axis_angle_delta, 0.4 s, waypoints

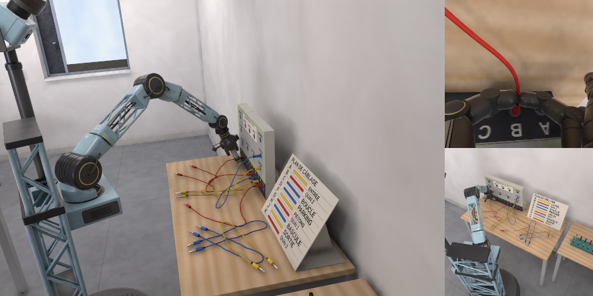R 941 220 35, 38 -2 -92, 30 95 10, 0, tips 0 -14 156, 30 106 171, 0 8 158, -30 109 170. Base. Camera -84 -1439 888, 45 81 -37, 86 -51 -7

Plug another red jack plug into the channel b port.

position: 0.3 -0.2 -0.1; rotation: 0.14 -0.86 0.50 0.3; gripper: 1.2; thumb: 0.0 -0.4 0.2; index: 0.0 1.9 -1.4; middle: 0.0 1.0 0.3; ring: 0.0 1.6 -1.3
base: 0.1 0.0 -0.1
